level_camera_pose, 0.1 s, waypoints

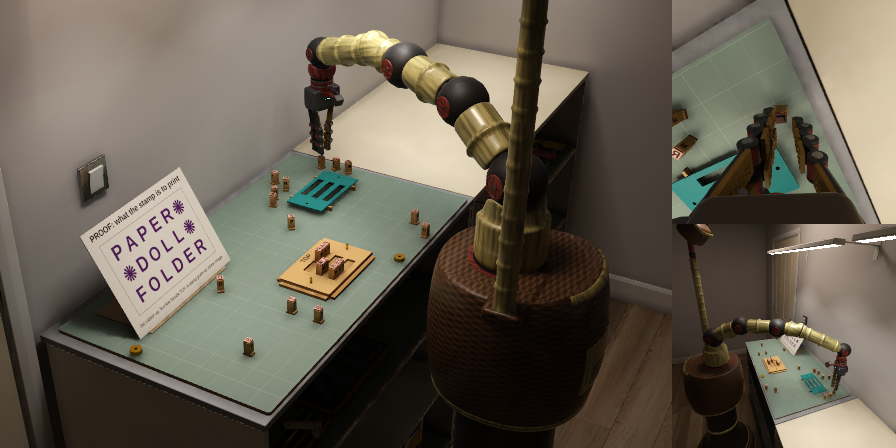R -39 1233 2522, 0 100 0, 81 0 59, 19. Base. Camera 2228, 0 51 86, 100 0 0
R490808881500600500581500559019 B500500500

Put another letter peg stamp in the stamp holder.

R489814880500600500581500559026 B501500500
